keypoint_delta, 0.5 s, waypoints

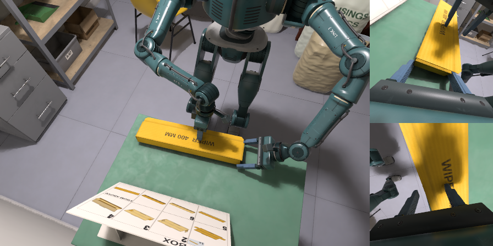R 36 818 428, -6 99 -10, -30 -12 -95, 64. L 185 846 333, -80 57 18, 20 -2 98, 85. Base. Camera 871, -3 87 49, 100 4 0

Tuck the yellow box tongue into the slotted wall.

R494497486507495525505509516 L513504494500499494500497512 B500500500
